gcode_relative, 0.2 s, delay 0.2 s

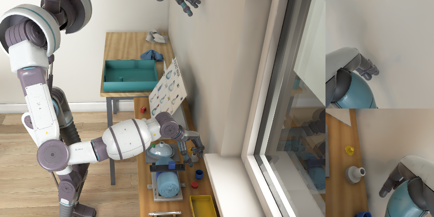R 724 -206 87, 41 -21 -89, 48 88 1, 32, tips 21 22 153, 22 94 154, 9 54 93. L 624 168 638, 82 -6 -57, -11 -99 -4, 119, tips 21 13 152, 30 -130 154, 6 -130 154. Camera 773 -1442 1131, -14 83 -54, 98 19 4

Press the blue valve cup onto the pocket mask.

T1 G91 G1 X3.6 Y-2.9 Z-3.1 A-0.2 B0.0 C-0.7 S31.8
T2 G91 G1 X0.0 Y-0.1 Z0.0
